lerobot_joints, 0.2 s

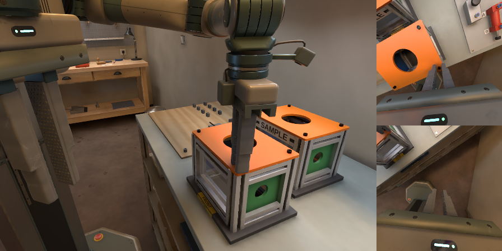R joints 75 57 -69 130 -91 102 -109, 466 -281 273, 0 0 -100, 0 -100 0, 20. L joints 81 6 -87 76 -99 89 94, 648 -54 184, 0 0 -100, 42 -91 0, 17. Torso joints 864. Base. Camera 671 -416 422, -30 86 -41, 95 32 -3
{"right_j1.pos": 75.4, "right_j2.pos": 56.8, "right_j3.pos": -68.9, "right_j4.pos": 129.8, "right_j5.pos": -90.8, "right_j6.pos": 101.8, "right_j7.pos": -108.6, "right_grip.pos": 15, "left_j1.pos": 80.8, "left_j2.pos": 6.2, "left_j3.pos": -87.0, "left_j4.pos": 75.8, "left_j5.pos": -99.2, "left_j6.pos": 89.4, "left_j7.pos": 94.0, "left_grip.pos": 13, "t1.pos": 863.9, "forward.pos": 0.0, "left.pos": 0.0, "turn_left.pos": 0.0}

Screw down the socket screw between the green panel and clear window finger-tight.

{"right_j1.pos": 75.5, "right_j2.pos": 56.8, "right_j3.pos": -68.8, "right_j4.pos": 129.8, "right_j5.pos": -90.7, "right_j6.pos": 101.9, "right_j7.pos": -108.6, "right_grip.pos": 15, "left_j1.pos": 79.6, "left_j2.pos": 5.9, "left_j3.pos": -84.7, "left_j4.pos": 75.7, "left_j5.pos": -101.1, "left_j6.pos": 91.6, "left_j7.pos": 127.4, "left_grip.pos": 13, "t1.pos": 863.1, "forward.pos": 0.0, "left.pos": 0.0, "turn_left.pos": 0.0}
